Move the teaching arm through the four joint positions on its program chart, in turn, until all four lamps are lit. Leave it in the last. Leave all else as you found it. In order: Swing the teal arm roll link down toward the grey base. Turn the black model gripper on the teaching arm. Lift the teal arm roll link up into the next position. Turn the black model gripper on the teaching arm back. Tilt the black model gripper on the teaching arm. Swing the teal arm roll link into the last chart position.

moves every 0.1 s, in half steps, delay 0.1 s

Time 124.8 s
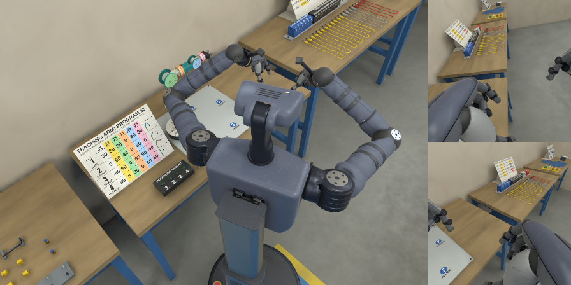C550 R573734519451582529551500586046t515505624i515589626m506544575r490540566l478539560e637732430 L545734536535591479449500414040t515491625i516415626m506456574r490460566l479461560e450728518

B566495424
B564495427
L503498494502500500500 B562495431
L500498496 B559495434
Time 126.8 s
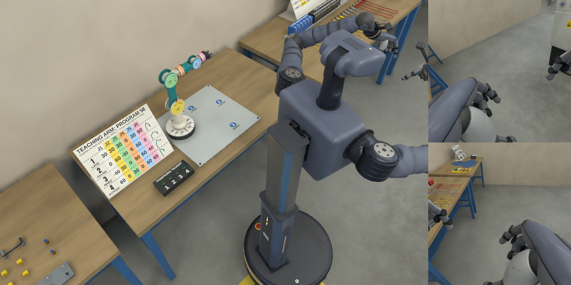C550 R683733519473582551588500547046t515505624i515589626m506544575r490540566l478539560e689732414 L668733548519591465412500453040t515491625i516415626m506456574r490460566l479461560e570728581

R501502504 B511499536
R498500504 L498500504 B512500542
B514500548
B516500554
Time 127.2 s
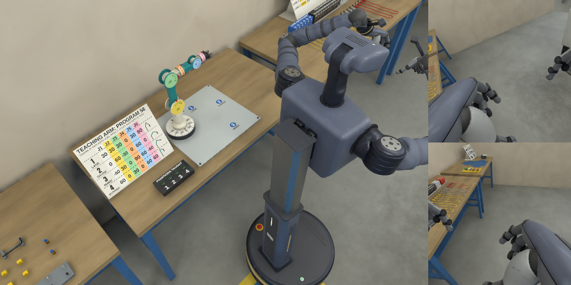C550 R679734533468582548583500555046t515505624i515589626m506544575r490540566l478539560e696732430 L661734561523591466417500445040t515491625i516415626m506456574r490460566l479461560e559728583

B518500560
L500502502 B519501567
R500502504 B521501572
R496500503 B522501576
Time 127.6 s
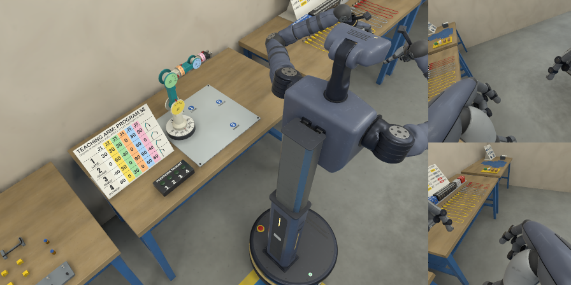C550 R670734555461582542573500568046t515505624i515589626m506544575r490540566l478539560e703732457 L647734579528592471427500432040t515491625i516415626m506456574r490460566l479461560e542728585

B523502580
B524502585
L498498500 B526502587
B527502589
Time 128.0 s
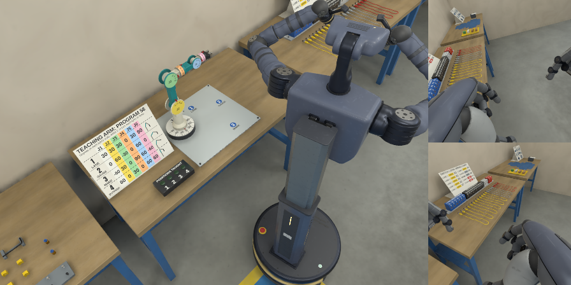C550 R651734580453582533557500582046t515505624i515589626m506544575r490540566l478539560e705732492 L624734599533591477443500418040t515491625i516415626m506456574r490460566l479461560e519728582

B527503592
B527503594
L496500500 B528503593
B529503593
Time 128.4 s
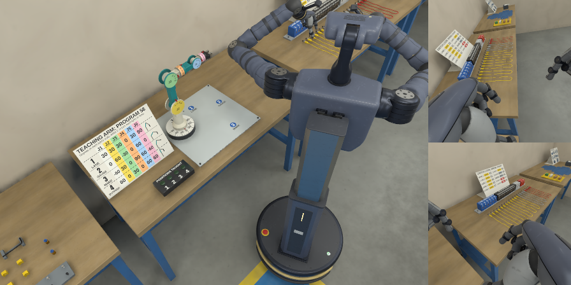C550 R623734604446582520535500594046t515505624i515589626m506544575r490540566l478539560e697732533 L592734615538591486465500406040t515491625i516415626m506456574r490460566l479461560e495728572

B529504594
R500500500 L500500500 B528504593
B528504589
B528504586
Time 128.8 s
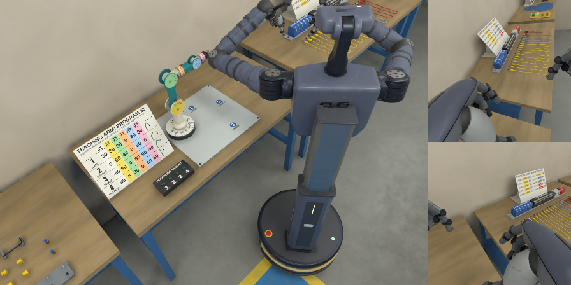C550 R588734621443582505509500600046t515505624i515589626m506544575r490540566l478539560e678732572 L555734623540591497492500400040t515491625i516415626m506456574r490460566l479461560e473728556

B527504585
B526503582
B526503578
B525503575
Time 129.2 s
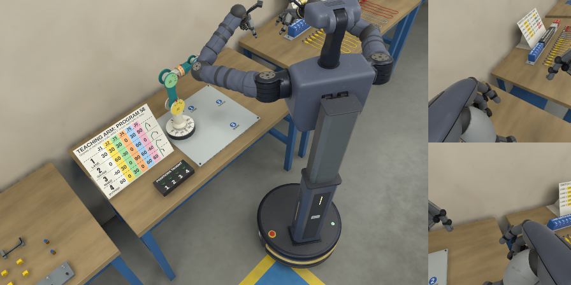C550 R551734627444582490483500599046t515505624i515589626m506544575r490540566l478539560e652732603 L519734622540591507517500401040t515491625i516415626m506456574r490460566l479461560e457728536

B524503573
B523503568
B522503564
B520503560
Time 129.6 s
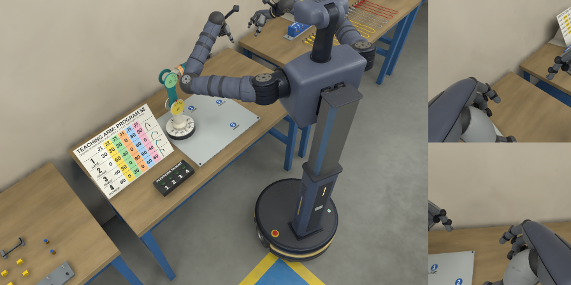C550 R519734626447582478462500592046t515505624i515589626m506544575r490540566l478539560e623732623 L489734613537591516538500408040t515491625i516415626m506456574r490460566l479461560e447728516

B518502556
R504498499 L504498500 B517502552
B515502548
B514502543
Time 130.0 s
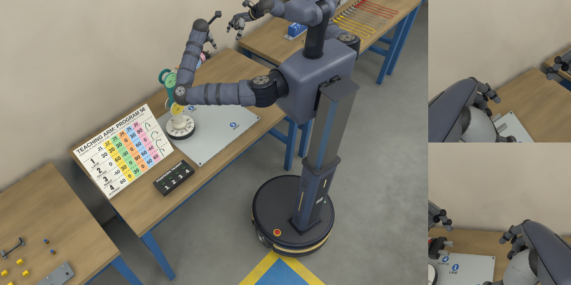C550 R495734620452582469447500585046t515505624i515589626m506544575r490540566l478539560e599731635 L468734602534591522554500416040t515491625i516415626m506456574r490460566l479461560e443728501

B512502537
R502500500 B510502532
B508502527
B506502521
